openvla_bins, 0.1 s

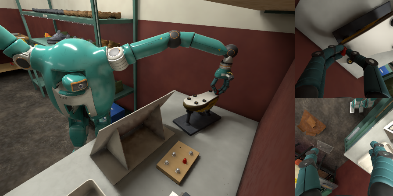R -677 -131 432, -4 86 51, 100 0 8, 126, tips 0 -75 146, 12 74 147, -12 74 147. L 424 -41 889, -3 86 51, -100 2 -9, 5, tips 0 13 144, 12 -9 145, -12 -10 145. Base. Camera 600, 4 -86 -51

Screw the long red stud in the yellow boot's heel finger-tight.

128 128 128 128 128 128 255 128 128 128 128 128 128 128 128 128 128 128 128 128 117 121 0 128 136 131 128 123 130 128 123 130 128 128 128
